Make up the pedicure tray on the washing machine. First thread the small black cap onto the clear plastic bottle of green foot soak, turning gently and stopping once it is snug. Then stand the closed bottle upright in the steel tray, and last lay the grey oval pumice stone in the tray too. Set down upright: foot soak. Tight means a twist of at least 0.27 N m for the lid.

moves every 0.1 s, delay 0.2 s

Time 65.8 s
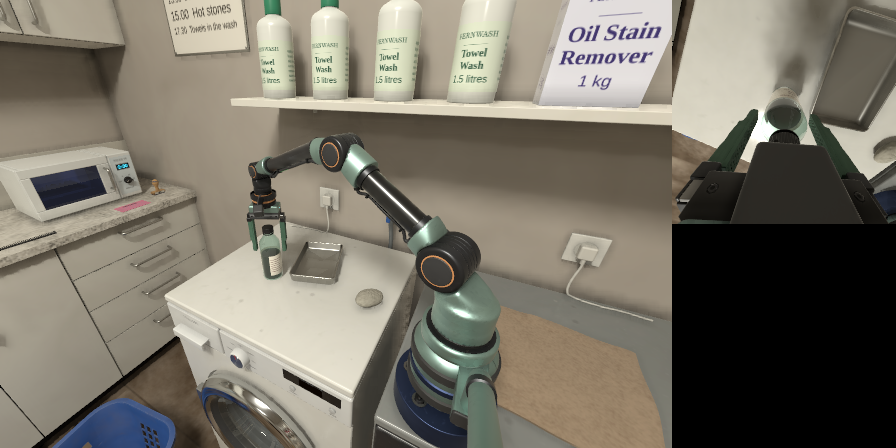C527 R454608428500600500600500497071

R500500500500500500491
R500500500500500500491
hold
hold
R500500500500500500491
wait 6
R500501500
hold
hold
R500499500
R500498500
R500495500
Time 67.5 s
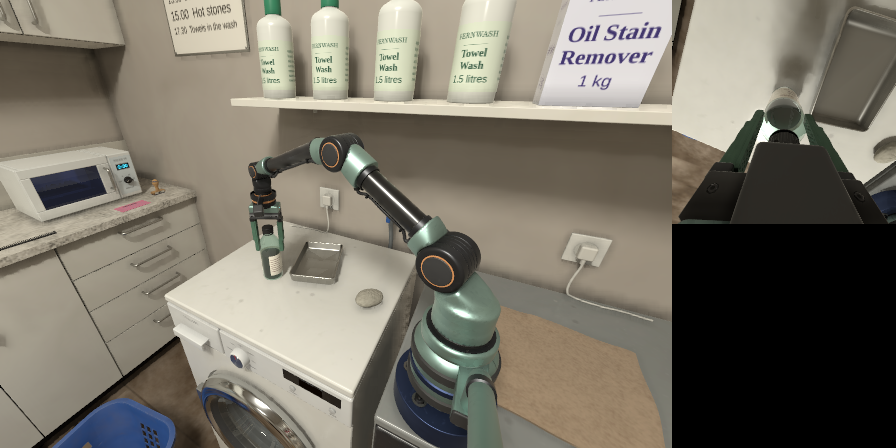C527 R454608428500600500600500497059

R500493500
hold
hold
R500498500
hold
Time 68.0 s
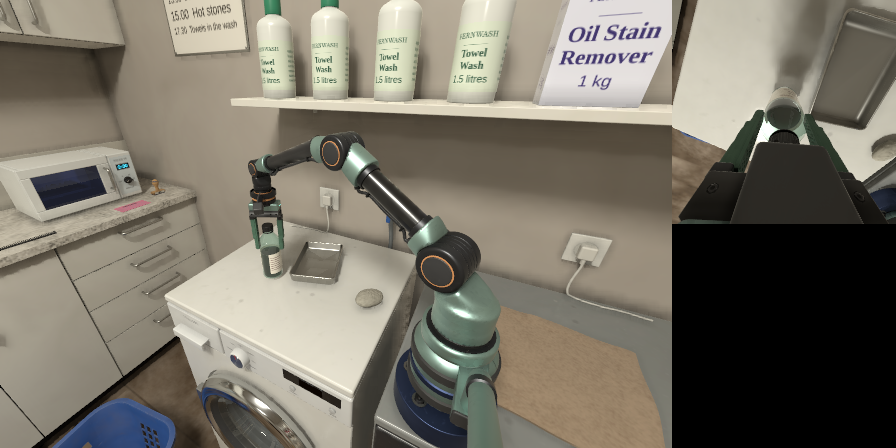C527 R454607428500600500600500497059

hold
hold
R500498500
R501495500
R502492501
R503490502
